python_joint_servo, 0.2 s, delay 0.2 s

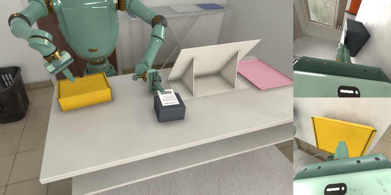R joints 97 14 -86 52 133 -98 34, 628 -62 919, -7 34 -94, 52 -79 -32, 0. L joints 87 39 -123 77 -2 -79 69, 710 351 856, 96 27 -2, -2 0 -100, 0. Torso joints 258. Base. Camera 1430 157 1400, -77 13 -62, 17 99 -1
right.servo_j([1.696, 0.238, -1.495, 0.906, 2.321, -1.712, 0.600])
right.gripper.move(0.000)
left.servo_j([1.523, 0.674, -2.147, 1.352, -0.031, -1.385, 1.209])
left.gripper.move(0.000)
torso.move(0.258)
base.move(0.000, 0.000, 0.000)

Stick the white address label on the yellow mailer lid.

right.servo_j([1.703, 0.243, -1.494, 0.917, 2.324, -1.715, 0.609])
left.servo_j([1.557, 0.707, -2.127, 1.415, 0.004, -1.360, 1.122])
torso.move(0.255)
